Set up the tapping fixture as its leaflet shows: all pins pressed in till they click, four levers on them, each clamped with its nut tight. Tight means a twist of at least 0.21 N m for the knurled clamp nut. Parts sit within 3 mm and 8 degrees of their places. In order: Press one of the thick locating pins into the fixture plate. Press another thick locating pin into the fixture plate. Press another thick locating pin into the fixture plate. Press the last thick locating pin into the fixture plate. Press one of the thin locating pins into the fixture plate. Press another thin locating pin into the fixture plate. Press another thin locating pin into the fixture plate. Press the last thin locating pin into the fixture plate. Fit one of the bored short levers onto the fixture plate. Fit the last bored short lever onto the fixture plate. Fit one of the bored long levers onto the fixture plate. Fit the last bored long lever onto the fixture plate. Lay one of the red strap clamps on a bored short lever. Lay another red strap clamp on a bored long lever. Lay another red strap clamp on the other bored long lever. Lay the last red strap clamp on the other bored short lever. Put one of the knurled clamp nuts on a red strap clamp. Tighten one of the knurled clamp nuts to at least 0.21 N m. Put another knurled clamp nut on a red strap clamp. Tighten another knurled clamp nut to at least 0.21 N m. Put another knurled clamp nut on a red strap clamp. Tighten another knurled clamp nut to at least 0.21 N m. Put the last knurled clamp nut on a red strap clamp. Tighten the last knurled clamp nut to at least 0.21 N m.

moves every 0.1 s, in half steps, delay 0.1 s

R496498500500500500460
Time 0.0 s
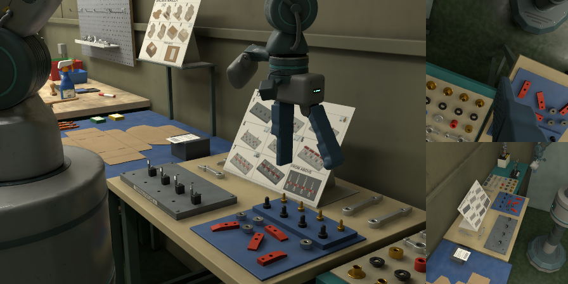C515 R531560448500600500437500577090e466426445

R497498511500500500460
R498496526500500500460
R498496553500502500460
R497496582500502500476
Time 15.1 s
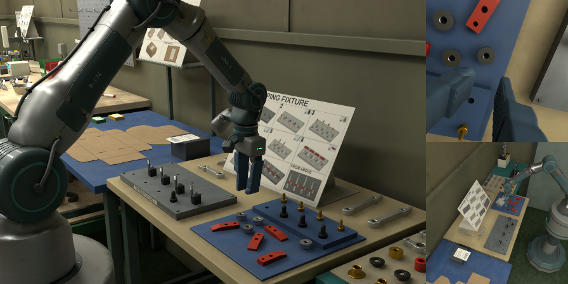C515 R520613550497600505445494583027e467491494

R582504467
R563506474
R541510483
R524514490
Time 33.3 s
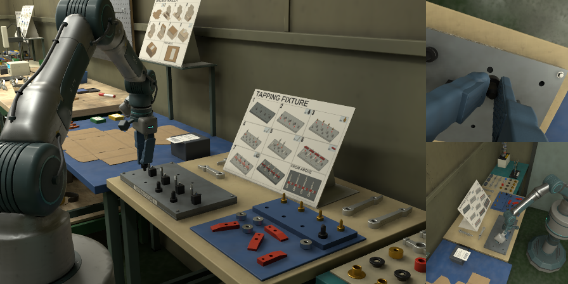C515 R443612609496600506445493583011e430501523

hold
R501508497
R501522497
R501538497
R501544497
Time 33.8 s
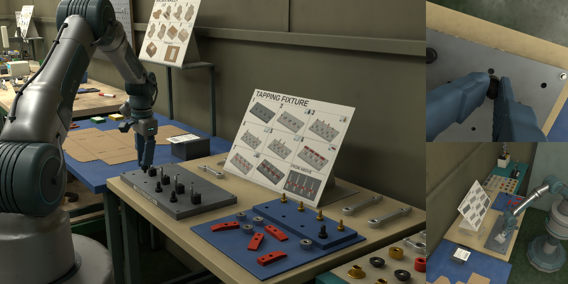C515 R443615608496600506445493583011e430502524

R500538496503500501500
R498526496
R498518496
R501520497
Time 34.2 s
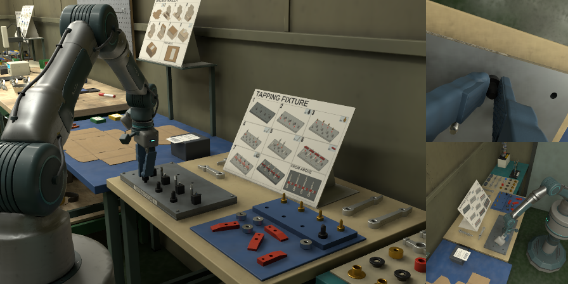C515 R443623608496600507445492583011e431505526

R501522497
R501524497
R501518497
R501516497
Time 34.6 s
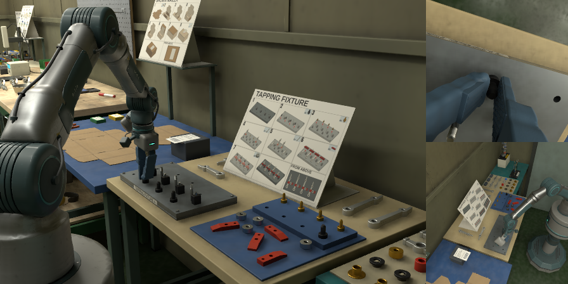C515 R443625608496600507445492583011e431506527

R501506497
R501496497
R501492497
hold
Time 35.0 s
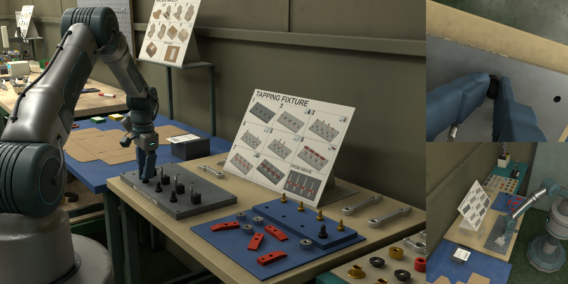C515 R443625608496600506445493583011e431506527

hold
R501496497
R501500497500500500516
hold
hold
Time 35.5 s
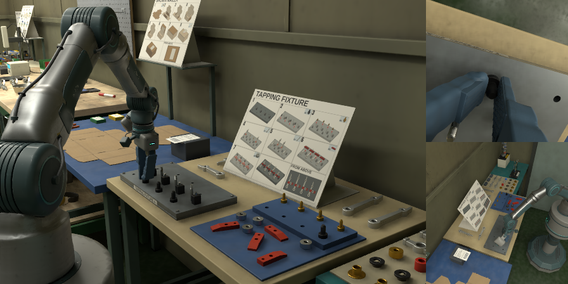C515 R443625609496600506445492583026e431506527

hold
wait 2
R499486498
R499468498
R504442494
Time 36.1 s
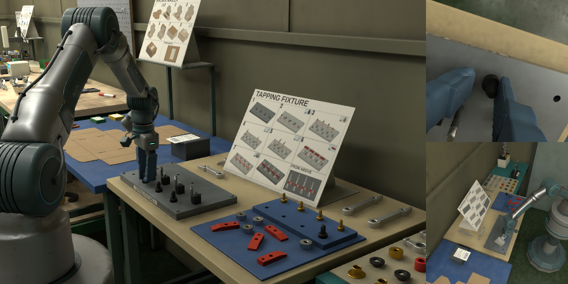C515 R443624609496600506445492583027e431506527

R512430485
R536446466
R559472449
R577490436
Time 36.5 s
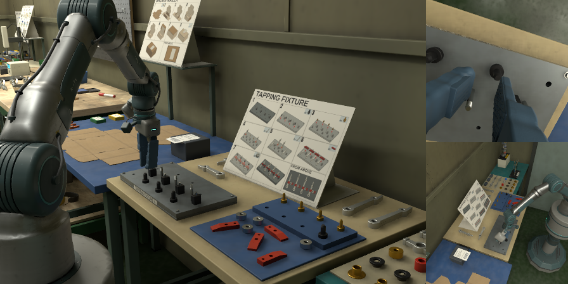C515 R447613606496600507445492583027e432499521

R585496429499500498500
R587498424
R585496425
R587496424
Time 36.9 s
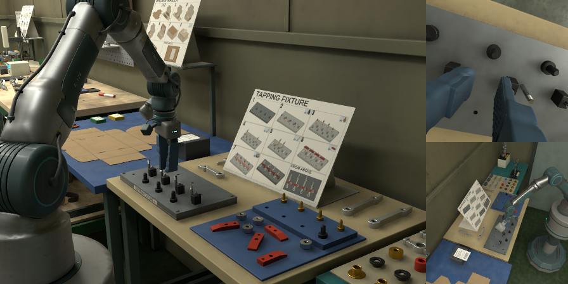C515 R464612592496600507445492583027e440493513

R588498426
R588498426497500499500
R586498427
R586498427
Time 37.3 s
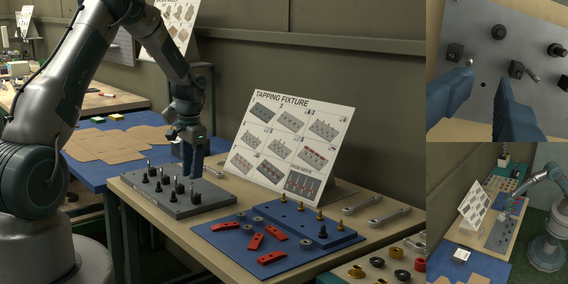C515 R482612577496600506445493583027e449489506

R588498426
R588498426
R588498426
R588500426
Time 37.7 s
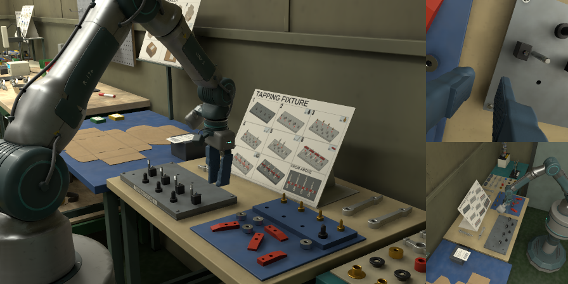C515 R501612562496600506445493583027e458488498

R588500426
R586500427
R586500427496500497500
R586502427
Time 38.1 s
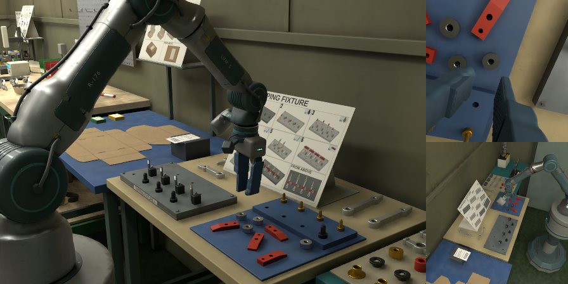C515 R522613545496600506445493583027e469490490

R586502427
R588500426
R586500427
R585502429
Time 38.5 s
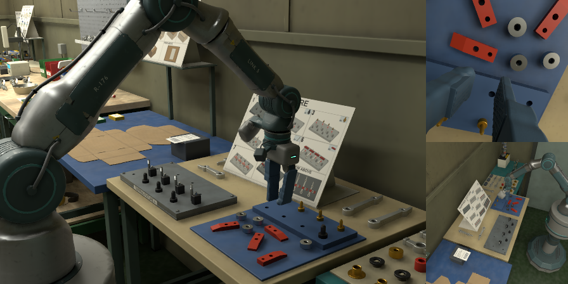C515 R538613531497600505445494583027e476492485

R582502431
R569502442
R553502455
R535508471
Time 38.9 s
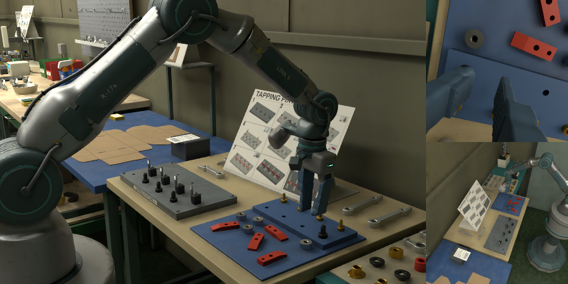C515 R555614517497600505445494583027e485497478

R519514481
R507510492
hold
hold
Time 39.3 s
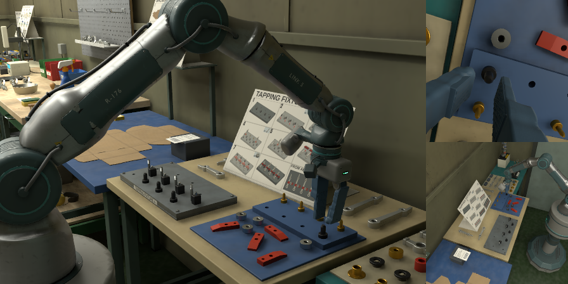C515 R561617513497600504445495583027e489501476

hold
hold
R496498502
R495498503
R495498503
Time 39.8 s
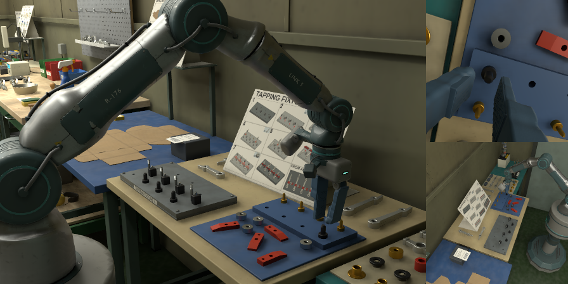C515 R561617513497600504445495583027e489501477

hold
hold
R497504499
R498514496
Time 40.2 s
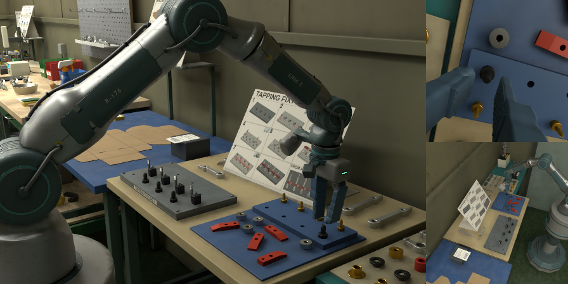C515 R560617513497600504445495583027e489501477

R499526494
R501532493
R500528496
R499520498
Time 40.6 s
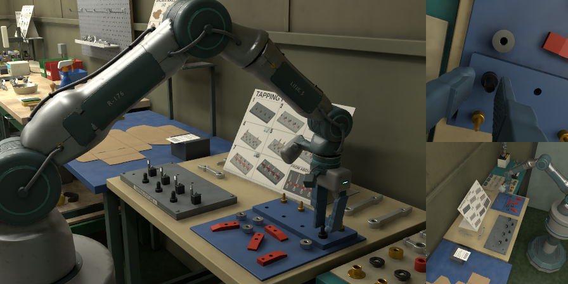C515 R561623512497600504445495583027e491504477

R499512498
R499506498
hold
R497500499499500498473
hold
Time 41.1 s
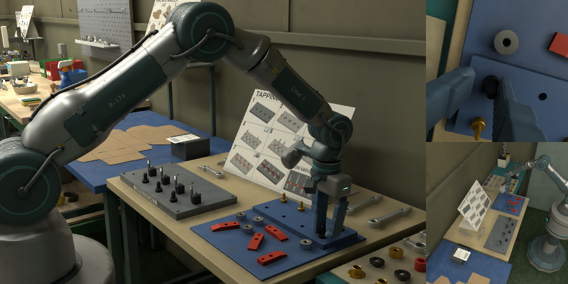C515 R561625512497600504445495583027e492505477

R497500499500500500500
hold
hold
hold
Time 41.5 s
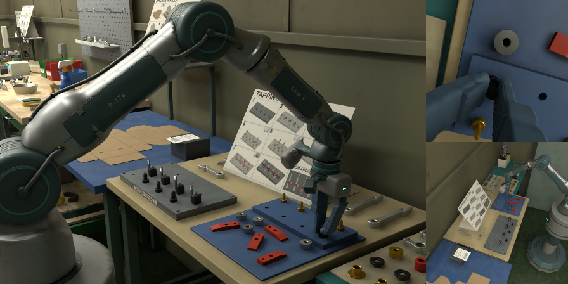C515 R561625512497600504445495583011e492505477

hold
hold
R497484499
R495468503
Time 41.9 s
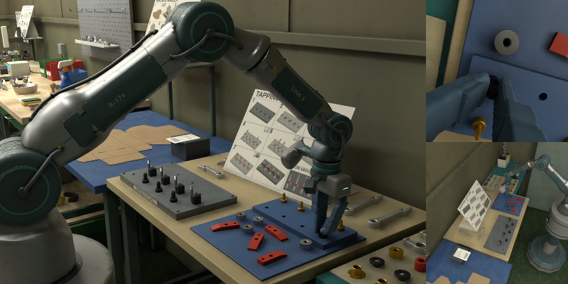C515 R561625512497600504445495583011e492505477

R482452514
R464450530
R441460551
R423476564
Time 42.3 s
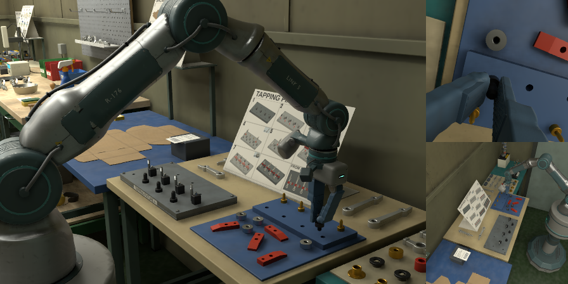C515 R558618515498600504445495583011e488500478

R414484573
R411484577
R410484578
R410484575
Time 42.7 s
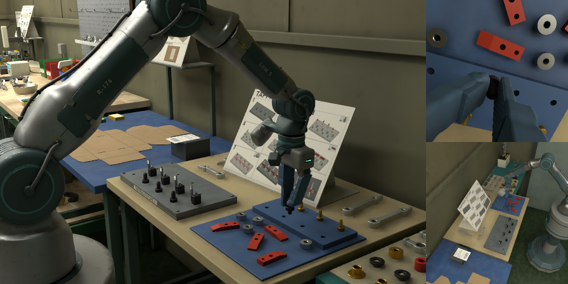C515 R541614529498600504445496583011e478493484

R411482577
R410484575
R411484577
R410484575
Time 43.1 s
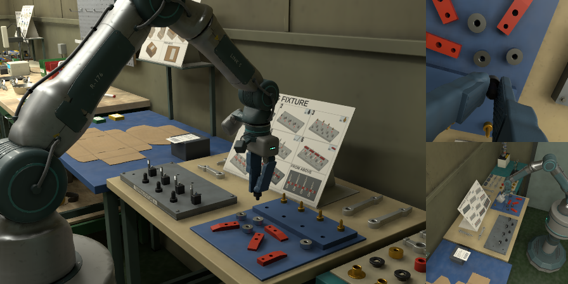C515 R523611546498600504445496583011e467489491

R412484574
R412484574504500503500
R413486576
R413488576
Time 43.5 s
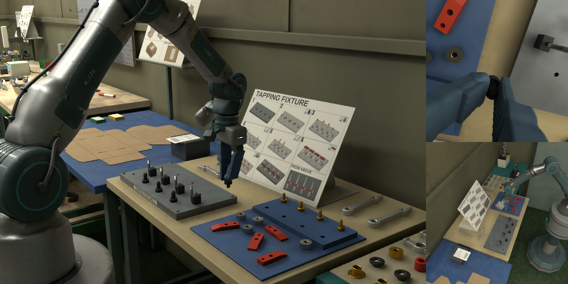C515 R504608562498600504445495583011e458488498

R413490576
R411492577
R410496575
R412498574
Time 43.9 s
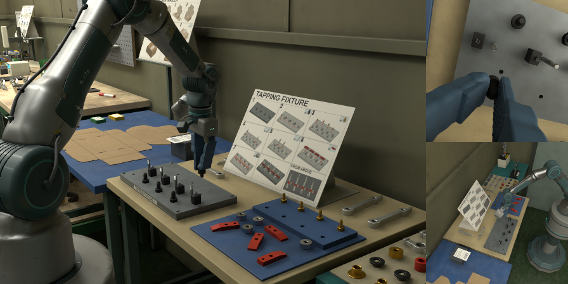C515 R486607579497600504445495583011e449489506

R414498573
R412496574
R412496574
R412496574
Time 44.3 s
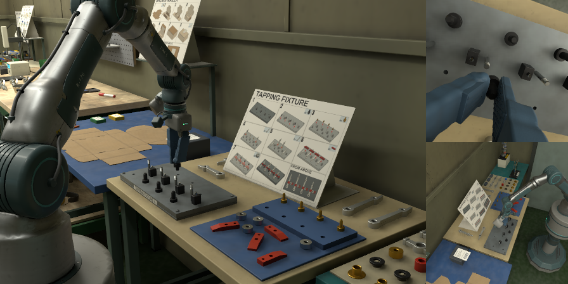C515 R468607595497600504445495583011e441494514

R413498576
R413498576
R413498576
R414498573
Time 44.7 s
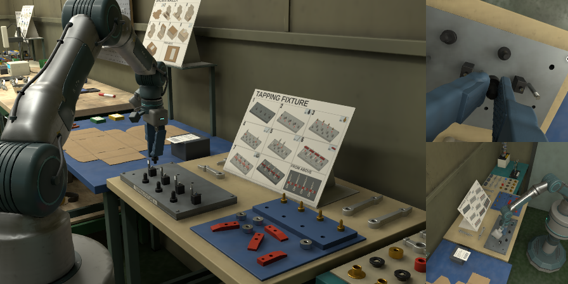C515 R449607611497600504445495583011e433502524

R421502565
R433510554
R459520534
R480526515
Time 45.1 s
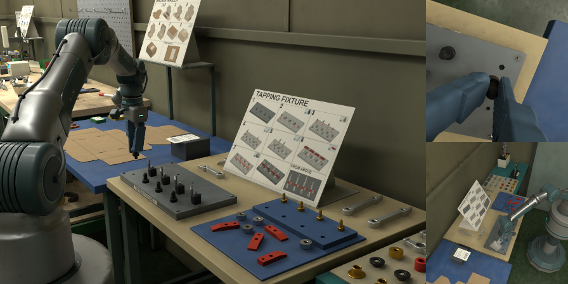C515 R433608626497600504445495583011e425514532

R496518502503500501500
hold
hold
hold
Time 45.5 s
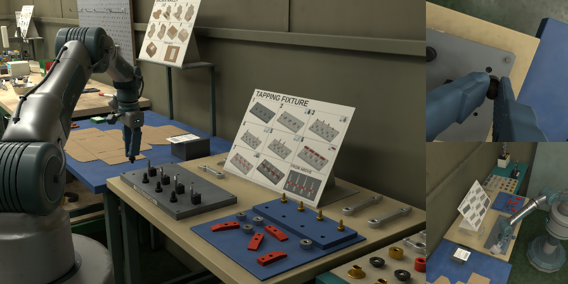C515 R430612628497600506445494583011e424517534

hold
hold
R501496493
R503496492
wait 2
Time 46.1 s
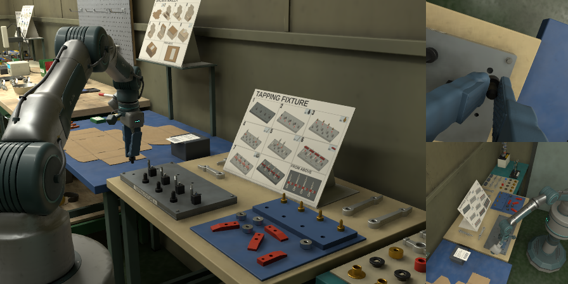C515 R430612628497600505445494583011e424517534

R499498498
R500508496
R500520496
R501536497
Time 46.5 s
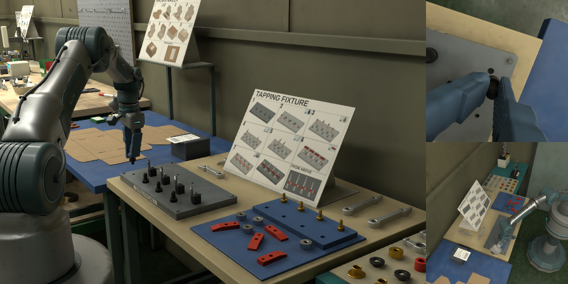C515 R431614627497600505445494583011e424517534

R501546497
R500540496503500501500
R498524496503500501500
R500516496
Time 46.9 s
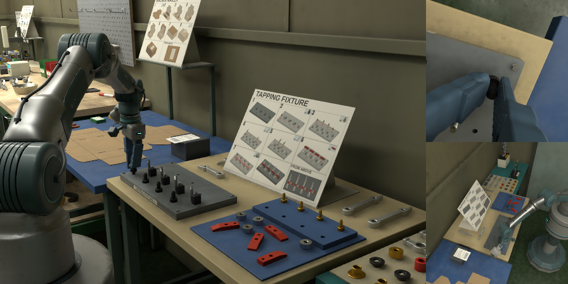C515 R431622628496600506445493583011e424521536

R501520497
R501522497
R501524497
R501520497
